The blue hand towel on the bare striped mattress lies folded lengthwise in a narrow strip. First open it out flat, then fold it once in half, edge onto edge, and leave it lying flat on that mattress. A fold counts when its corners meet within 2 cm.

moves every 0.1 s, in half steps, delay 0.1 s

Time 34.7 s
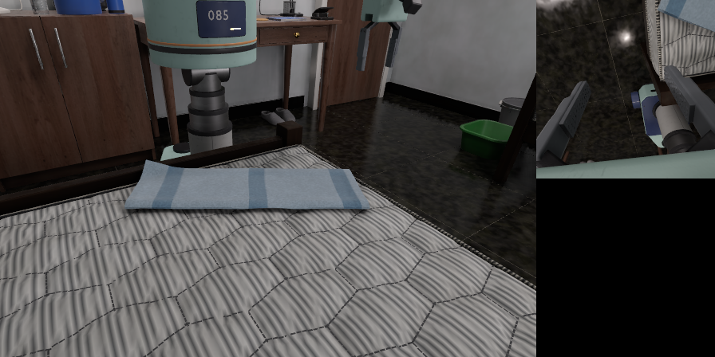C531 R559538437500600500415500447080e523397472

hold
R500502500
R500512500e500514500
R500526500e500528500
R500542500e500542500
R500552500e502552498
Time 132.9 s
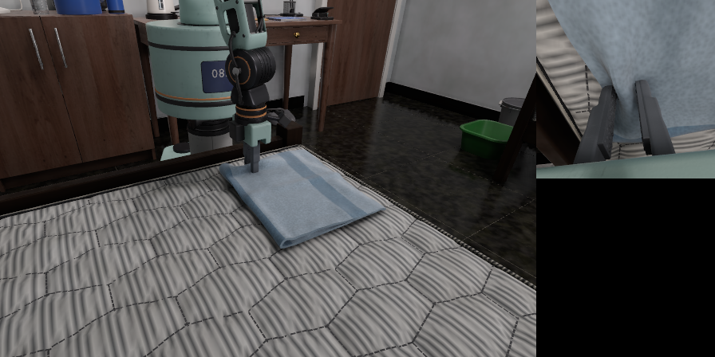C531 R493595413500600501554501416014e471445434

R502504498500500500493
R502502498500500500494
R500500500500500500494
R500500500500500498494
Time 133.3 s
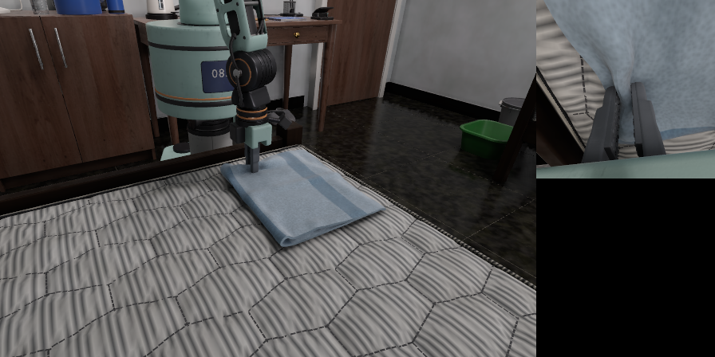C531 R493595413500600501553501415011e471446433

hold
hold
R503496497
R505490493
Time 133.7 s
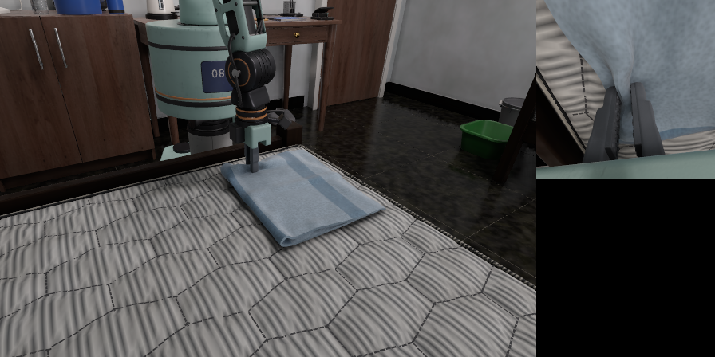C531 R493595413501600501553500415010e470445433

R505482493
R501478496
R500476500
R500478500
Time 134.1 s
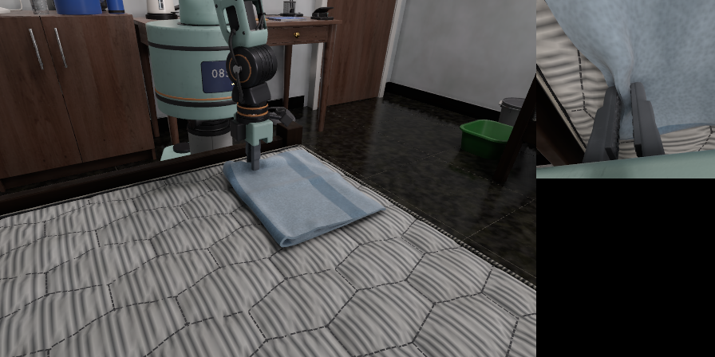C531 R493592412501600501553500415010e469443434

R500484500
hold
hold
hold
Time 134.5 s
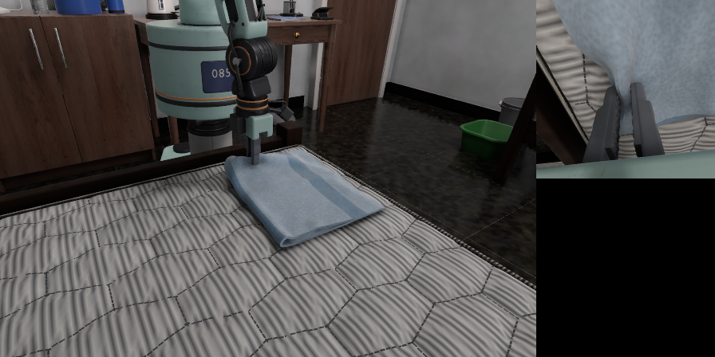C531 R493590412501600501553500415010e468441435

R498506502
R498512502
R497516505
R497514505500500502514
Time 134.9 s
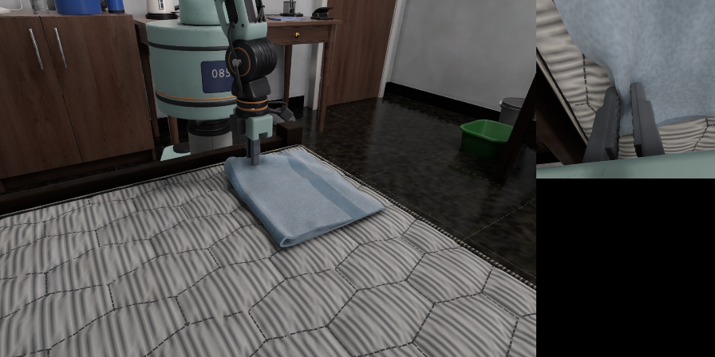C531 R493591412501600501553500415010e469443434

R497510505
R497506505498500500530
R495500507
R494496510500500500526
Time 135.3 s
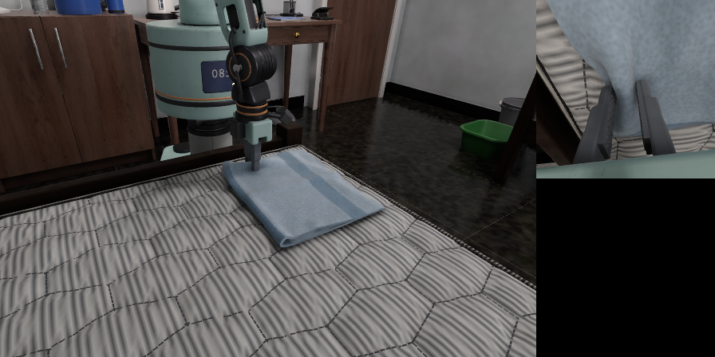C531 R493593413500600501553501415038e470443434

R494490510
R492490512
R492488512500500500500
R494484510
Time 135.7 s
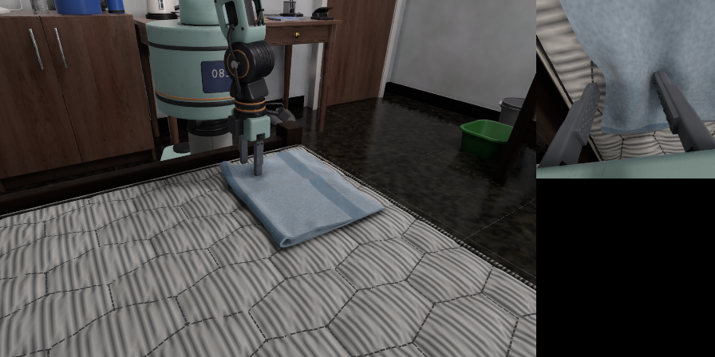C531 R492592415500600501553501415055e470441435

R497472503
R500460502
R508446507
R519438510
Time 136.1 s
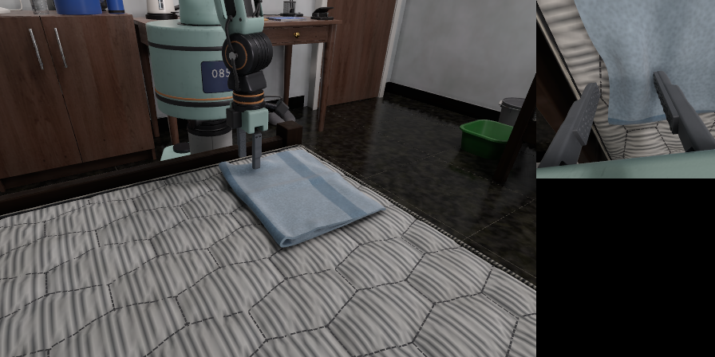C531 R491586416500600500553500415055e468435438

R526442517
R529454518
R522472516
hold
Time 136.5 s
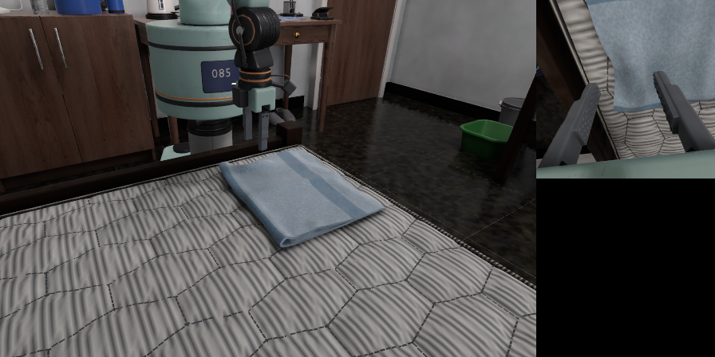C531 R496576419500600500553500415055e469428442

hold
hold
R505502505500508500497
R510506510500516500500
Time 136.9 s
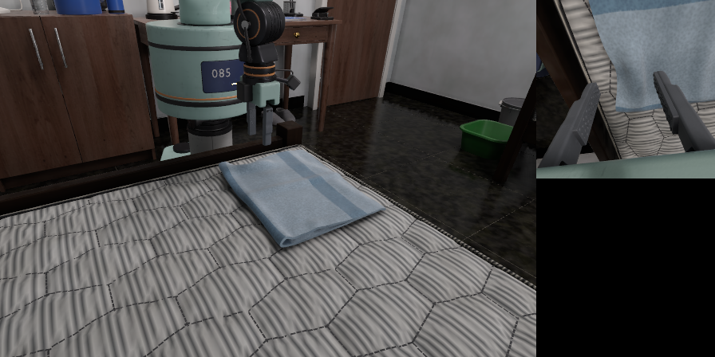C531 R496576419500600500553500415055e469428442

R520510518500528500490
R523512521500536500483
R528514526500542500500
R531516528500544500489
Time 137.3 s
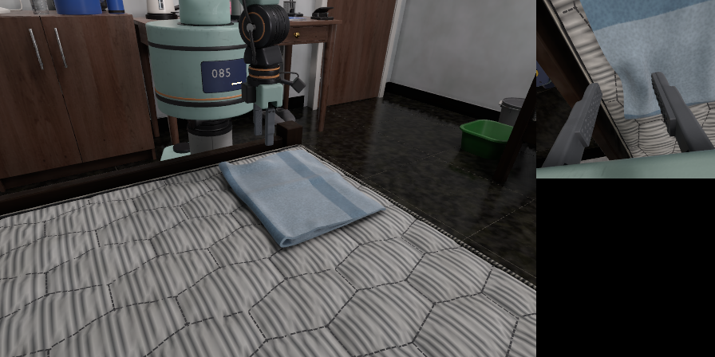C531 R500578422500600501537500407039e477428444

R531516528500544500500
R531516528500544500493
R530514526500544500500
R531514528500544500493
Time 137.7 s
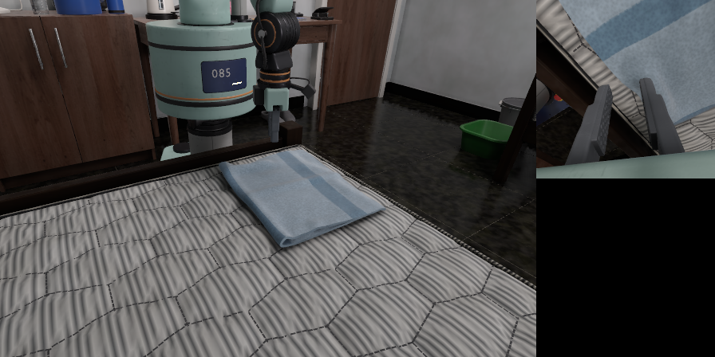C531 R506581427500600501510501400024e487430446

R530514526500544500500
R531516528500544500492
R530516526500544500500
R530516526500542500497
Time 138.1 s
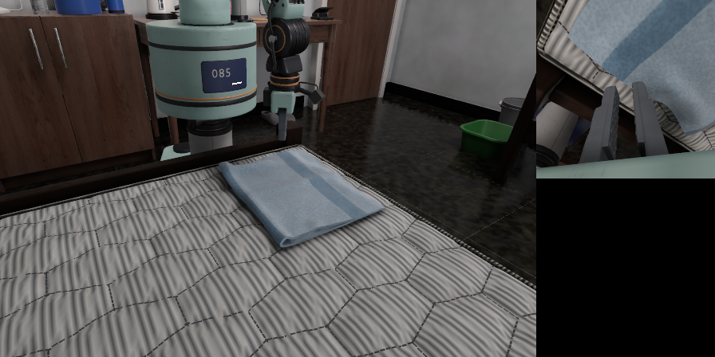C531 R511583432501600501485501401010e493431449

R528516525500542500500
R526518523500540500500
R523526521500538500500
R521536520500534500500
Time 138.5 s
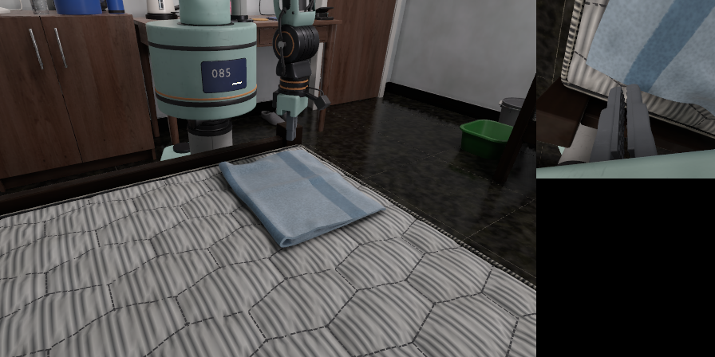C531 R516587436501600500456501410003e502435452

R516540515500528500500
R508540510500520500500
R505534505
R502530502500504500500
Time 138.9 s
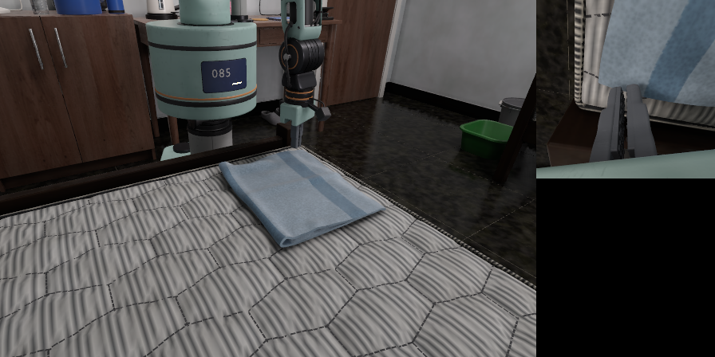C531 R519594439501600501442501419003e507442452

R505518493498506500500
R507508486500512500500
R511502477500518500500
R513502475500522500500
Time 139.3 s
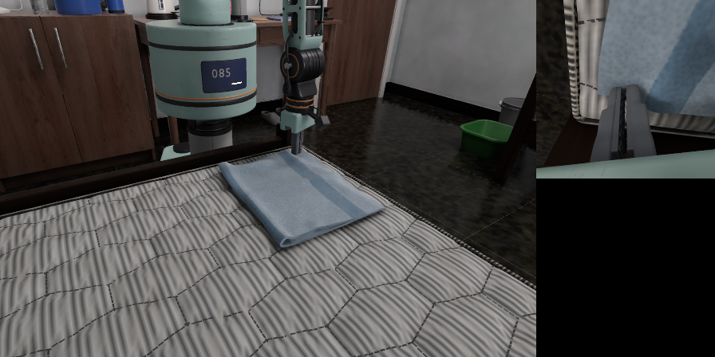C531 R520597438500600500438500422003e508444451

R511502475500524500500
R511500477498524498500
R507484484
R502468491500508500508
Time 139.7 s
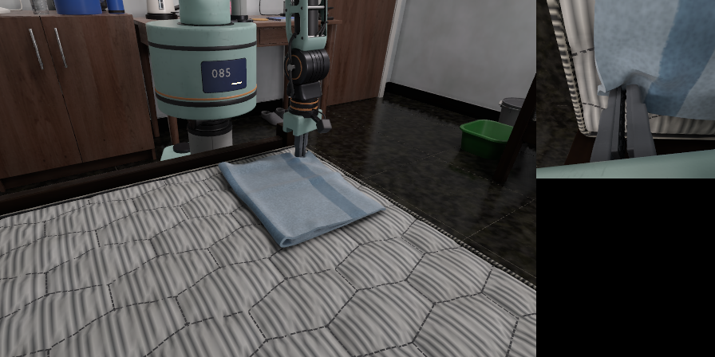C531 R522597434501600500427500432003e508444451

R483456498500502500500
R463456500500500500519
R441458503
R431462503500500500525
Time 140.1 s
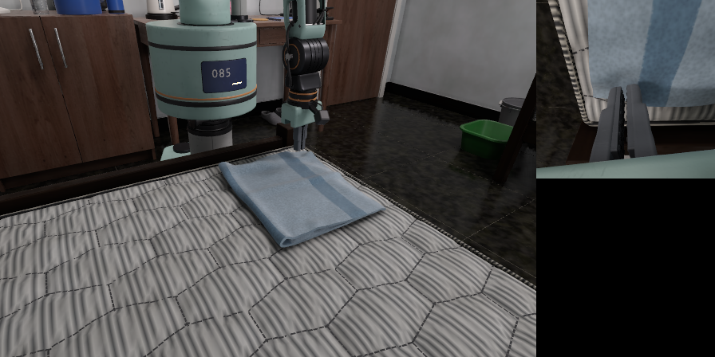C531 R518590433501600500426500433013e503437451

R433468503
R445474502
R467486501
R486492501
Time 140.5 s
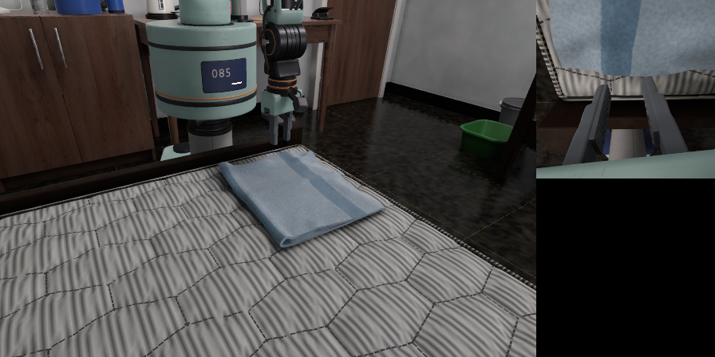C531 R507584433501600500426500433030e495431450

hold
hold
hold
R516504500495502505500
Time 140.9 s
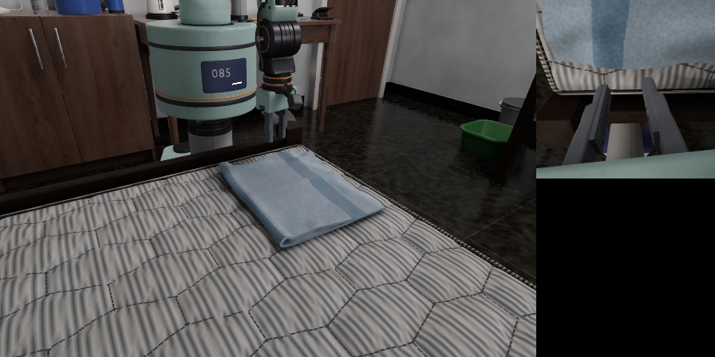C531 R506584434501600500426500433030e495431450

R534508505492506510500
R556512510487510517500
R562514511484514522500
R559516507482512520500
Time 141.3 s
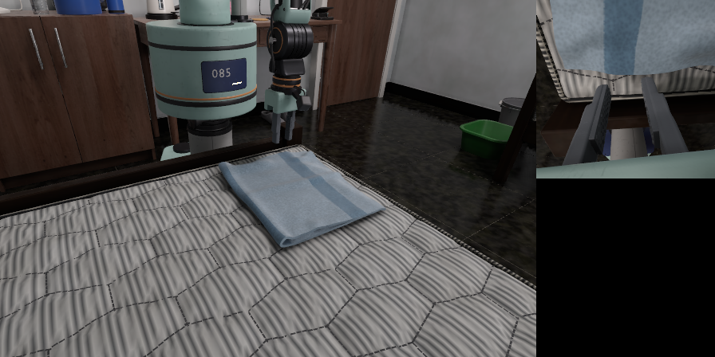C531 R512585435494600495423492436030e513434461

R544518507485510516500
R525522503
R511528502
R502532502
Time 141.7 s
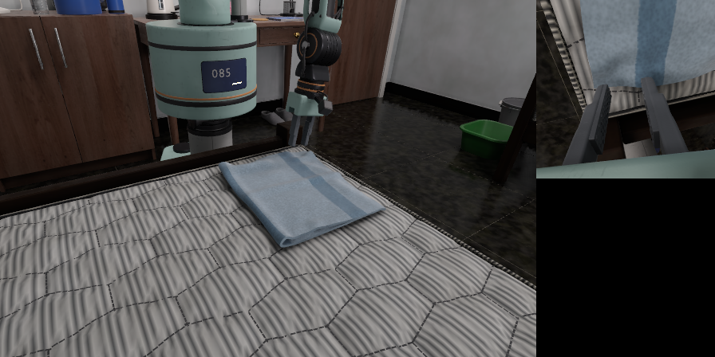C531 R520589436484598488421480442030e526441472

R500530500
R496518501
R491508498
R482500494
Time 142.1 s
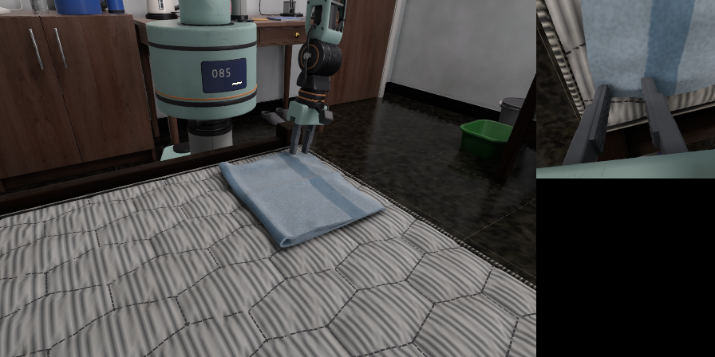C531 R520594436484598488421480442030e527444470

R475502491
R469500488
R469502488
R469500488
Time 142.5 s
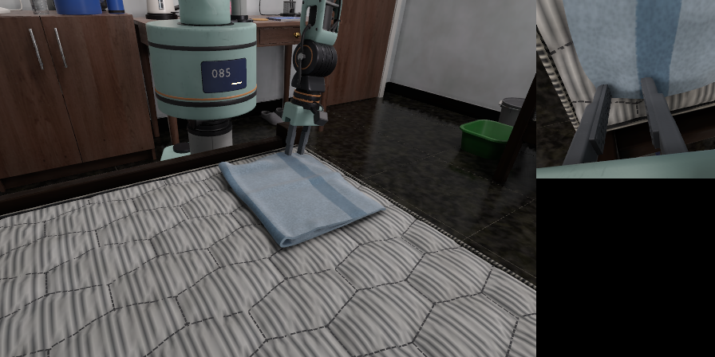C531 R516594434485598488421481442030e524444467

R473500490
R480500492
R487502495500500502507
hold
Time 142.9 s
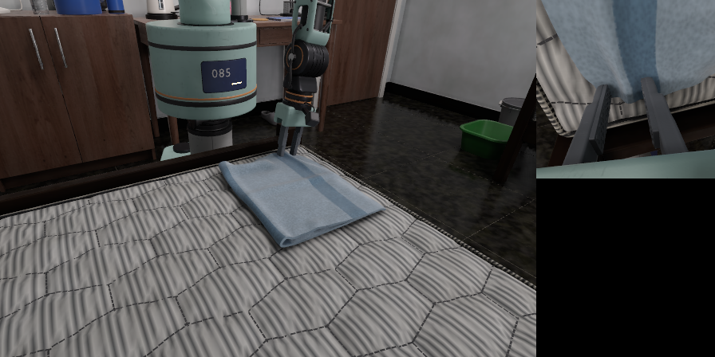C531 R512594433485598488421481442030e522443465

R493500497500500500514
R493500497
R491498496502500498521
R493500497503500495500
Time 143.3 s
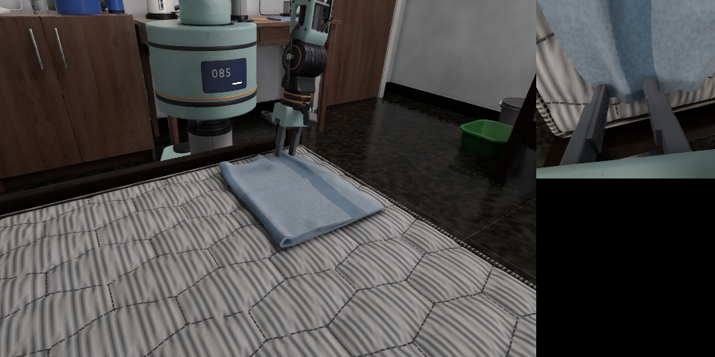C531 R510593432485598488421481442043e520442464

R496504499505500495512
R496502499
R496504499503500497511
R496502499
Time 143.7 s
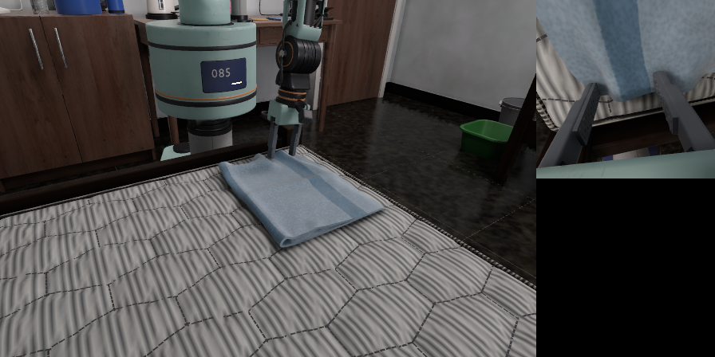C531 R509592431488599490420485442057e515440459

R496504499503500497511
R493502497
R493504497502500500512
R493502495
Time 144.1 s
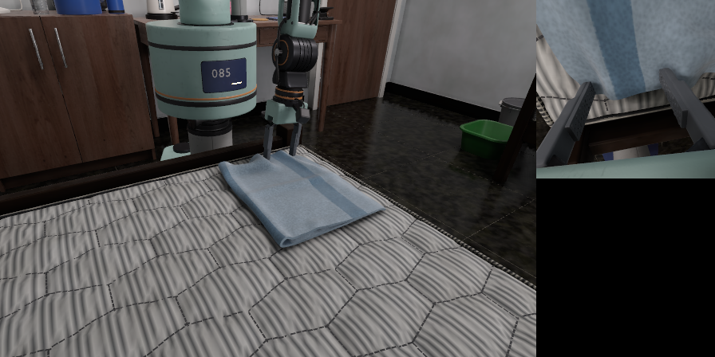C531 R508591430490599492420488442072e511439457

R493504497502500500500
R493502497
R491500496500500500500
hold
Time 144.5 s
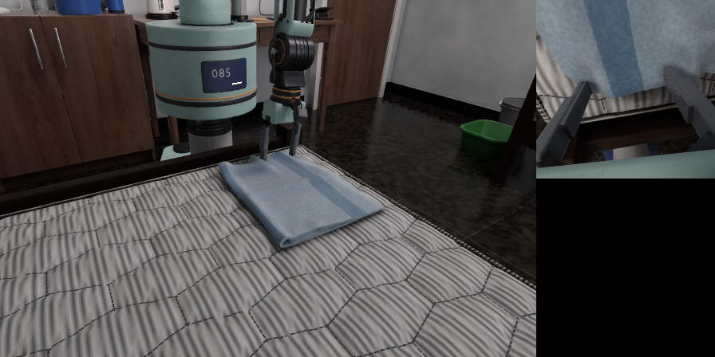C531 R507590430492599494420490441079e509438455

hold
hold
hold
R500500502497500505490
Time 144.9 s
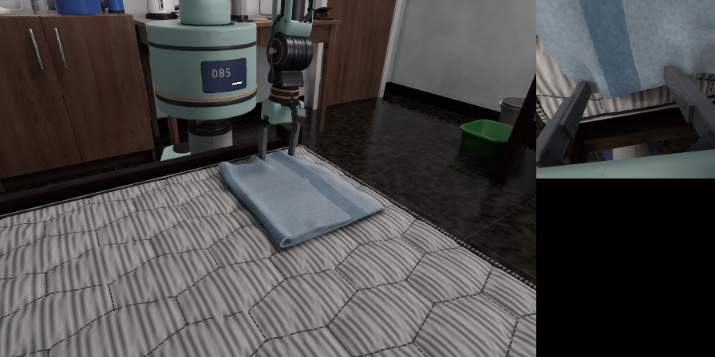C531 R507590429492599493420490441079e508438455

R505500503494500510490
R514500509492500512490
R521504514492498510500
R526506517493500508481
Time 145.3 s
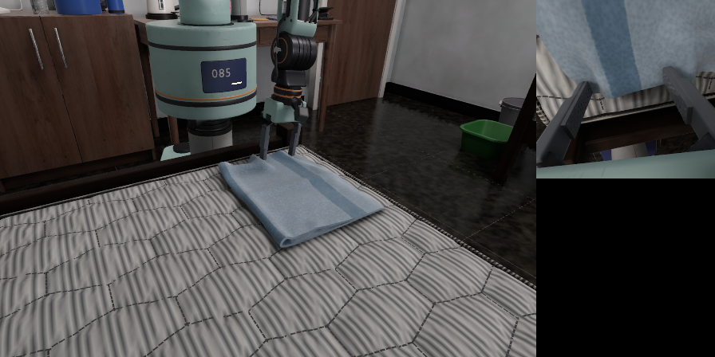C531 R508590430487599490420484442069e517439461

R529508518497500505474
R531510520498500502500
R531510518500500500482
R526510517502500498500
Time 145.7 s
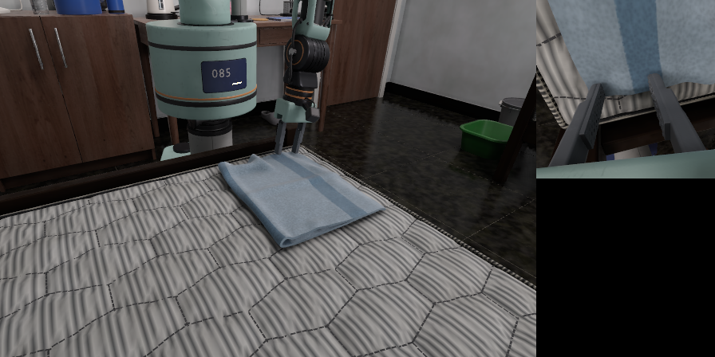C531 R514592433485598488421481442038e523442467

R526510517503500495494
R522512516506500490500
R519512512510500488500
R512512508511500485500
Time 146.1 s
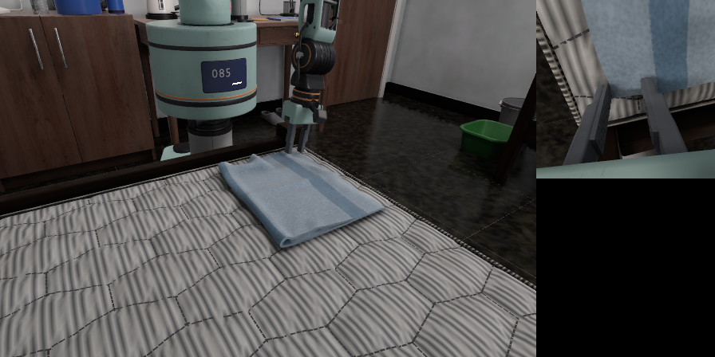C531 R518594437488599491420485442029e521442464

R507510505511500485491
R505506503508500488500
R500504500505500493491
R498502498
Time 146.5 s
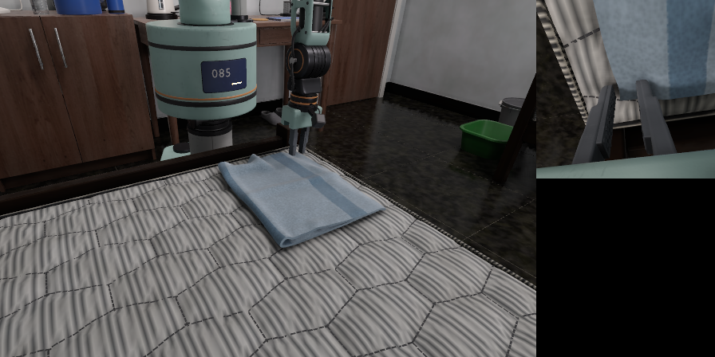C531 R520595437496600497419495441016e513443456

R493504495500500500494
R492506493500500500494
R493506495
R493506495
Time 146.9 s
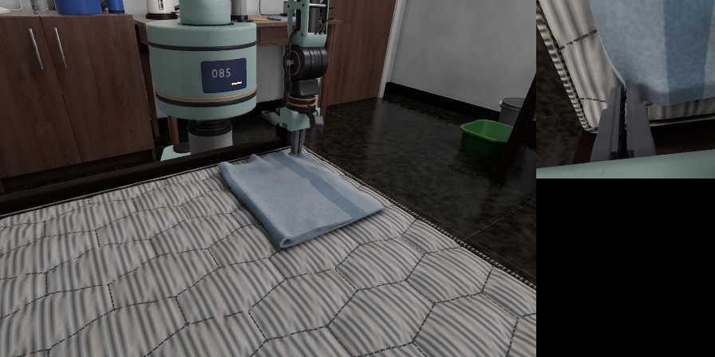C531 R519596436497600497419496441003e512444455

R493504497
hold
R498502498500500500495
hold
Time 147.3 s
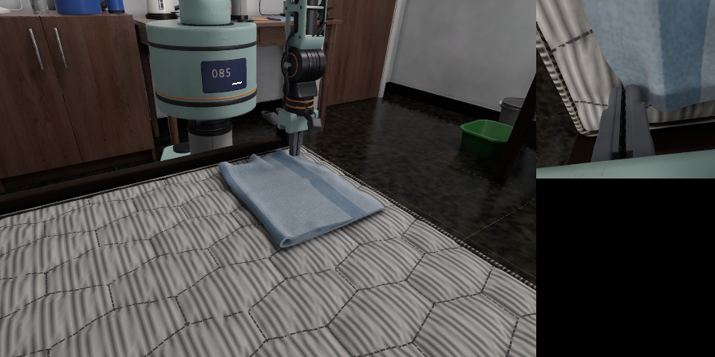C531 R518597436497600497419496441000e512444454

R500500500
R500494500
R500488498
R499480494
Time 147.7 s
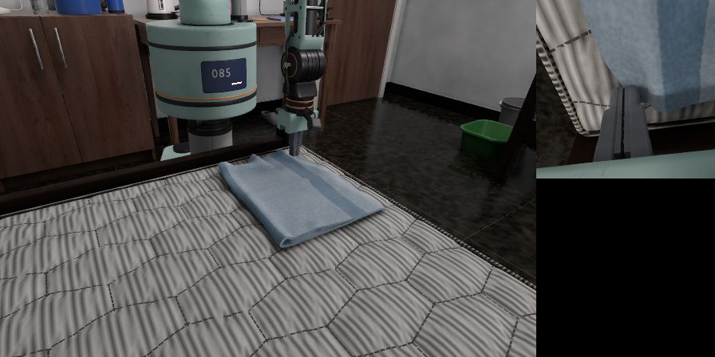C531 R518597436497600497419496441000e512443454

R498472490
R497468488
R497470488
R498480492
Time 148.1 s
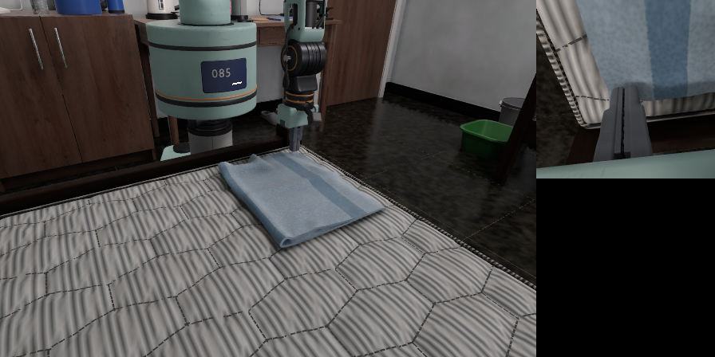C531 R517592434497600497419496441000e509439455

hold
hold
hold
R500498500500508500510
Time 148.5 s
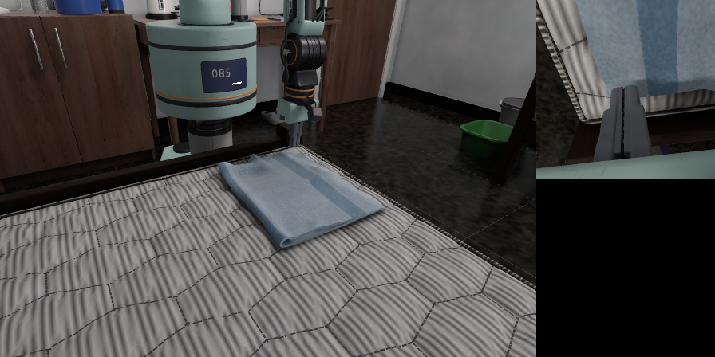C531 R517590433497600497419496441000e509438455

R502498500500516500508
R503496497500528498500
R503496497500536498508
R503494497500542498500
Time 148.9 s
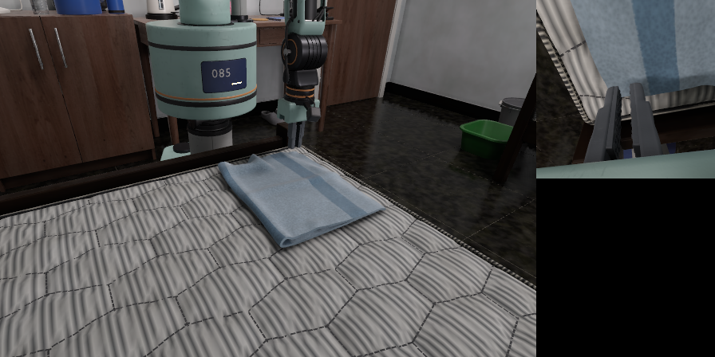C531 R518590433497600497413496451006e509438456

R504494499500544498509
R503494497500544498500
R503496497500544498514
R503496497500544498500
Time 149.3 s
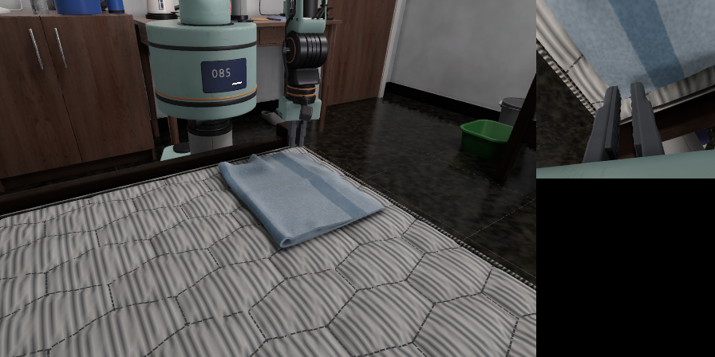C531 R518589433497600498403497477018e510437456

R506496499500544498504
R506494499502544498500
R506494499502544498504
R503494497500544498500
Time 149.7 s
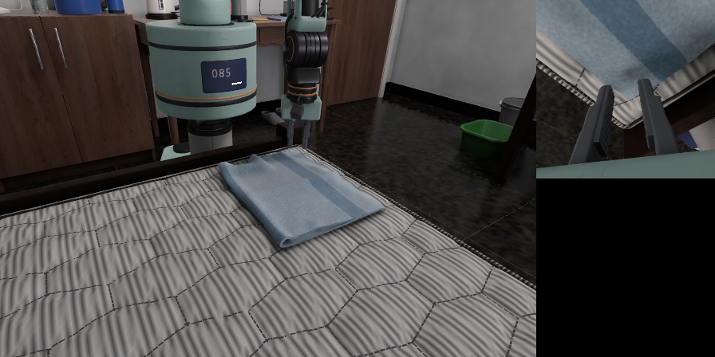C531 R519588432498600499400498505027e510437457

R503496497500544500505
R503496497500544500500
R503496497500544498504
R504496499500544498500
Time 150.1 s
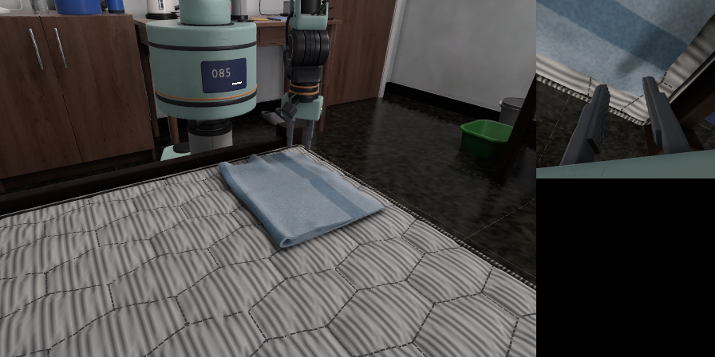C531 R520588432499600499405499533036e512437459

R504498499500544498504
R504500499500542498500
R503500497500542498500
R503504497500542498500
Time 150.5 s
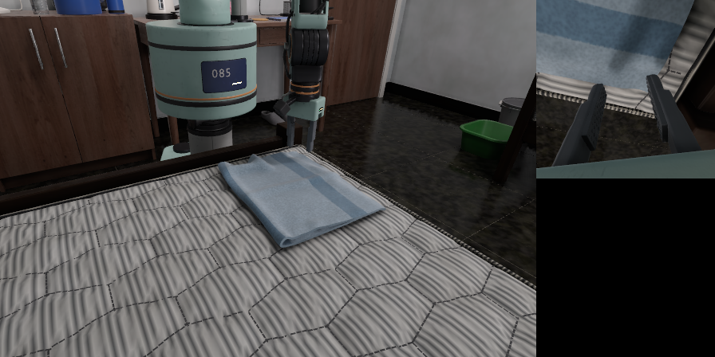C531 R521587431500600499416500554041e513437459

R504508499500544500504
R502510500500542500500
R502512500500538500500
R502516500500526500500
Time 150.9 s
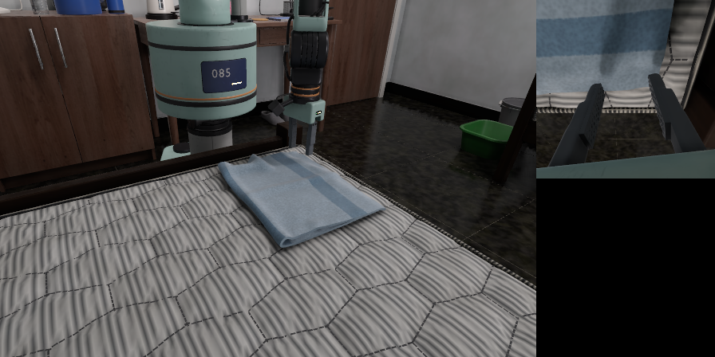C531 R521589431500600499436500577045e516439461

R500522500500514500500
R500526502
R500526500500502500494
R502520498
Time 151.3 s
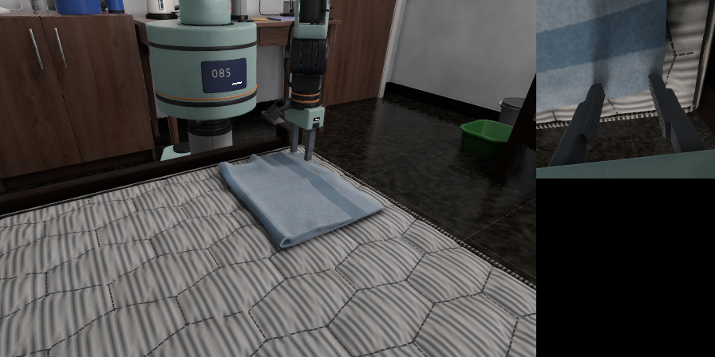C531 R521593431500600499444500583045e517443459

R503512495500500500490
R505512495500500500490
R505514493500500500490
R507514492
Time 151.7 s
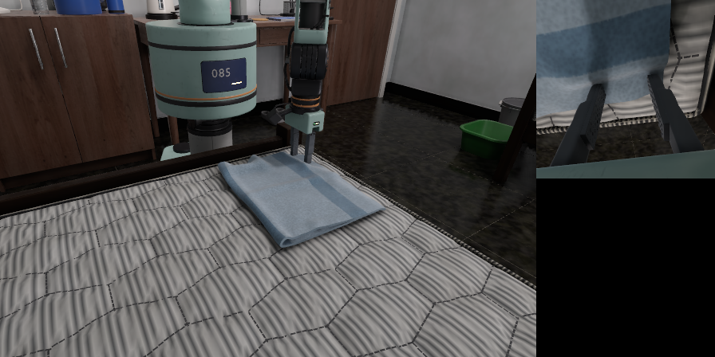C531 R522594431500600500444500583042e517444459

R506516490
R506518490500500500490
R505514493500500500490
R505514495500498500490
